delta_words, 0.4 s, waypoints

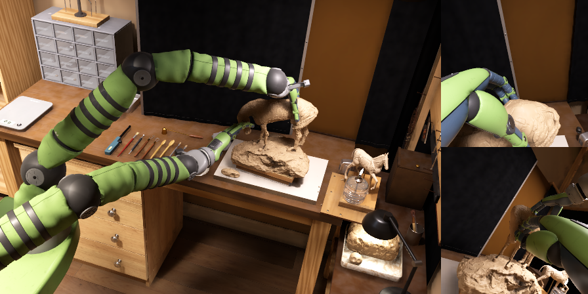R 95 938 1259, 52 66 54, 47 -75 47, 24, tips 31 103 118, 22 140 132, 5 144 139. L 292 807 1335, 40 90 20, -4 23 -97, 71, tips 15 4 146, 23 -84 144, 5 -80 144. Camera 1895, 3 59 81, 100 -5 0

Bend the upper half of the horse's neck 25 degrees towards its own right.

R left 8 down 8 away 13 tipaway 0 close 2t500499500i511495502m500500500 L right 1 down 6 away 4 tipaway 1 ccw 3 close 15t500469503i498525495m500514496
